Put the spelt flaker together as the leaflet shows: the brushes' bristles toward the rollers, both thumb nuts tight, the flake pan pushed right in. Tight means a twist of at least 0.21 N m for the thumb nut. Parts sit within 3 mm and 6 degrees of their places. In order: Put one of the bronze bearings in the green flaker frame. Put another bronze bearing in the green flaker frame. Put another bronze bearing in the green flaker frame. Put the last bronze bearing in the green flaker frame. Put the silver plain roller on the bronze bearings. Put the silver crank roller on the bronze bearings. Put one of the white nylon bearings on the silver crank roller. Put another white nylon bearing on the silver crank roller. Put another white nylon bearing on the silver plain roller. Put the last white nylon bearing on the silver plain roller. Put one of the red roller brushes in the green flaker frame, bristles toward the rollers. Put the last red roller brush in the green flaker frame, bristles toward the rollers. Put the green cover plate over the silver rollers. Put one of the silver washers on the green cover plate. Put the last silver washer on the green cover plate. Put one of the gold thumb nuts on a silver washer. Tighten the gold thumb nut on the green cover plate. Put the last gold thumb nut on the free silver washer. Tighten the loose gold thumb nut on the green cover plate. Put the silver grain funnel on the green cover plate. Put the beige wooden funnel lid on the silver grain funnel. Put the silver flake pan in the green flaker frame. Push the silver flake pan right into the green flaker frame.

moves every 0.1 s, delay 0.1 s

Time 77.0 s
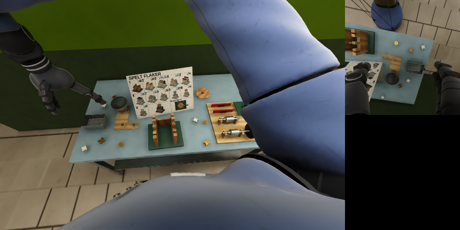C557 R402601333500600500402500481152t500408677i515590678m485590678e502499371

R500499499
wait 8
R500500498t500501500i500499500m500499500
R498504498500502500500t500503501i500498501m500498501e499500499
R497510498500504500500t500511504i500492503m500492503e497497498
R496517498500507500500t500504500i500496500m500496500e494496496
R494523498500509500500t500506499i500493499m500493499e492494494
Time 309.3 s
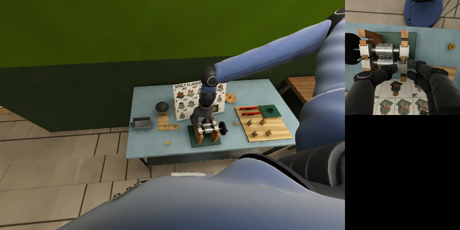C557 R544681356504600500400504492021t500477676i515520678m485521677e636544363

R499498498
hold
R499499499
R498499501
hold
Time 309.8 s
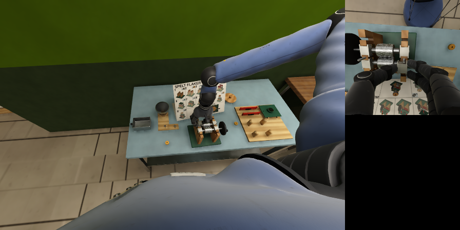C557 R544681356504600500400504492021t500477676i515520678m485521677e636544363

hold
hold
R498499499
hold
R497499498
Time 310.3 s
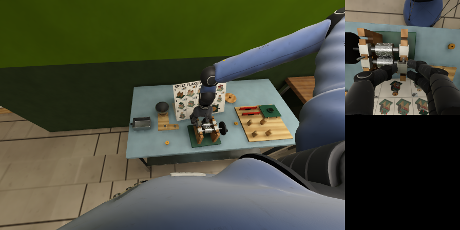C557 R544681356504600500400504492021t500477676i515520678m485521677e635544363

R497499498
hold
R498499499
hold
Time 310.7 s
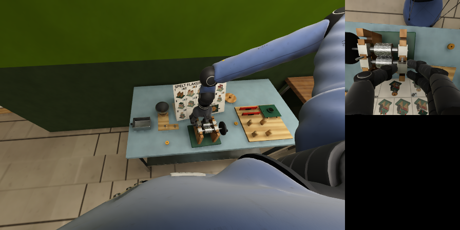C557 R543681356504600500400504492021t500477676i515520678m485521677e635545363

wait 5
R499499499
hold
hold
R500499498
hold
R500499498t500507497m500497500
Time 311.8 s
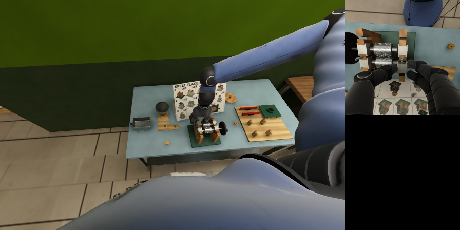C557 R543681356504600500400504492021t500477676i515520678m485521677e634545363

hold
hold
hold
hold
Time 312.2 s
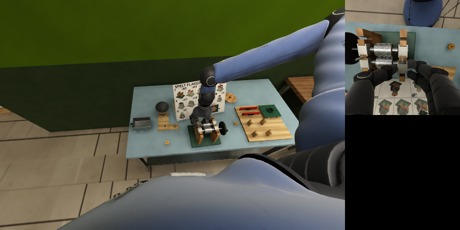C557 R543681356504600500400504492021t500478676i515520678m485522678e635545363

R499499498
hold
R498500498
hold
R499500499
R500501499
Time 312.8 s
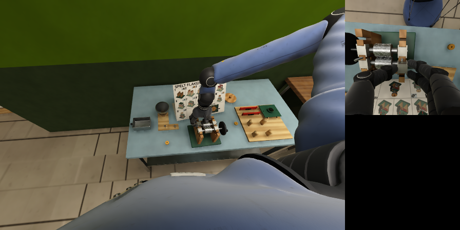C557 R543682356504600500400504492021t500478676i515520678m485522678e634545364

hold
R499500499
R499501499
Rt500506498m500495498
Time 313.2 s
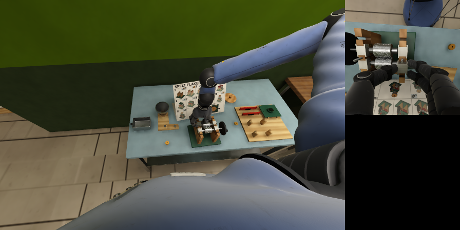C557 R543682356504600500400504492021t500478676i515520678m485522678e634546364

R499498499
hold
hold
hold
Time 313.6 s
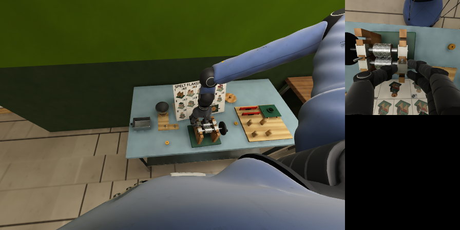C557 R543682356504600500400504492021t500477676i515520678m485522678e634546363

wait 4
R500499499
hold
R499500499
R499501499
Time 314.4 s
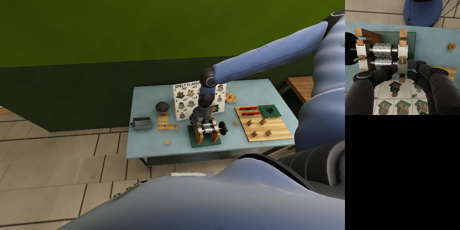C557 R544682356504600500400504492021t500477676i515520678m485522678e635546363

R499501499
R499498499
hold
hold
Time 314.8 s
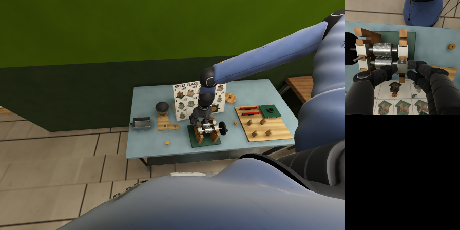C557 R543682356504600500400504492021t500477676i515520678m485521678e635546363

hold
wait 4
R499499499500501499500
hold
R499500499
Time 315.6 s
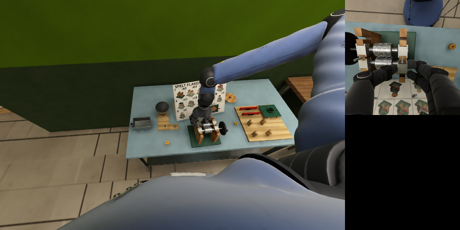C557 R543682356504600500400504492021t500477676i515520678m485521678e634546364

hold
R499500498
R499500498
R499501499
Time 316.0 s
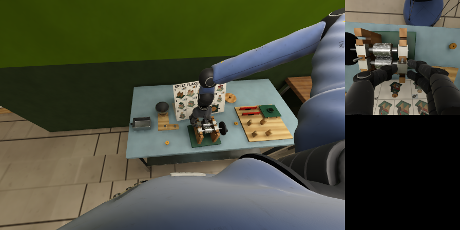C557 R544683356504600500400504493021t500477676i515520678m485522678e634546364

R499501499
hold
R499500499
R499501499
